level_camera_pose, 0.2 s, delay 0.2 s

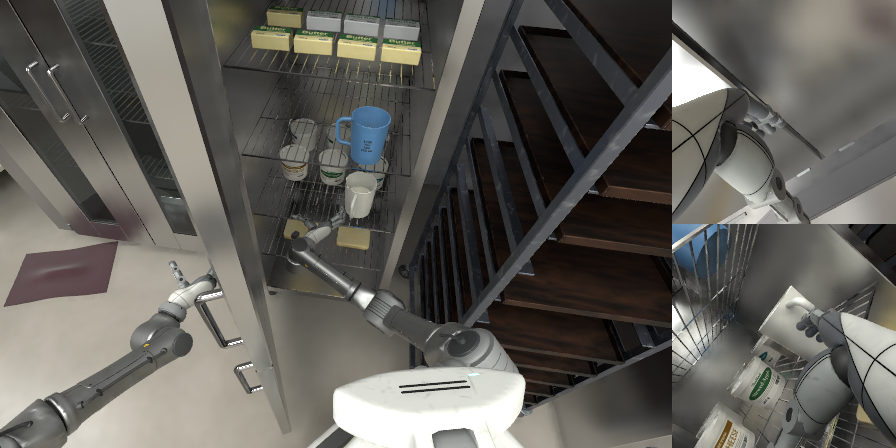R -26 947 865, -23 -1 97, 97 0 23, 104, tips 6 -39 115, 25 142 112, 7 143 113, -11 143 109. L -346 807 527, -33 0 94, -94 0 -33, 104, tips 9 10 133, 25 -112 135, 6 -113 135, -11 -113 131. Camera 1744, 4 77 64, 100 -5 0
R494737466477499597597500523104t500500500i500500500m500500500r500500500 L414702382467500594406500467104t500500500i500500500m500500500r500500500

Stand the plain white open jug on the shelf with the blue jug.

R500737476487500599599500513104m500500501 L414702382467501594406500467104
